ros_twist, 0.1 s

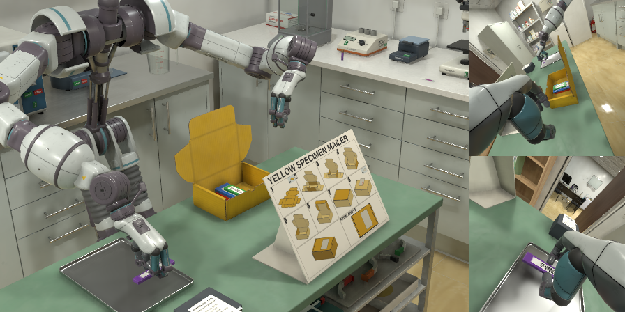R 827 -482 919, 0 0 -100, 100 -1 0, 9, tips 24 37 133, 26 77 135, 9 55 81. L 652 246 1083, 3 -8 -100, -32 94 -9, 44, tips 21 -26 153, 30 -90 155, 6 -90 154. Base. Camera 1962 -1328 1905, -63 65 -42, 72 69 -2

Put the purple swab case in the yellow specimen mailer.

right_twist: {linear: {x: -0.018, y: 0.030, z: 0.069}, angular: {x: 0.00, y: -0.01, z: 0.17}}
right_gripper: {position: 0.000}
right_thumb: {thumb_x: 0.000, thumb_y: 0.000, thumb_z: 0.000}
right_index: {index_x: 0.000, index_y: 0.000, index_z: 0.000}
right_middle: {middle_x: 0.000, middle_y: 0.000, middle_z: 0.000}
left_twist: {linear: {x: 0.000, y: 0.000, z: 0.000}, angular: {x: 0.00, y: 0.00, z: 0.00}}
left_gripper: {position: 0.044}
left_thumb: {thumb_x: 0.000, thumb_y: 0.000, thumb_z: 0.000}
left_index: {index_x: 0.000, index_y: 0.000, index_z: 0.000}
left_middle: {middle_x: 0.000, middle_y: 0.000, middle_z: 0.000}
cmd_vel: {linear: {x: 0.000, y: 0.000}, angular: {z: 0.00}}
